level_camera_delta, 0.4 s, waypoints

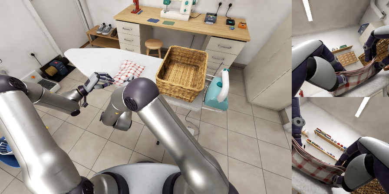R -84 509 493, 15 45 88, 7 -89 45, 18, tips 17 34 137, 24 68 138, 5 69 137, -13 70 133. L -207 511 512, 77 44 47, -28 88 -38, 0, tips 16 -39 137, 23 -56 138, 5 -56 139, -12 -54 135. Camera 1436, 0 79 61, 100 0 0

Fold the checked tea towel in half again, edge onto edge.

R510500502500500500499t500500500i500501500m500500500r500500500 L490500504500500500499t506457478i498527486m500514491r501502499
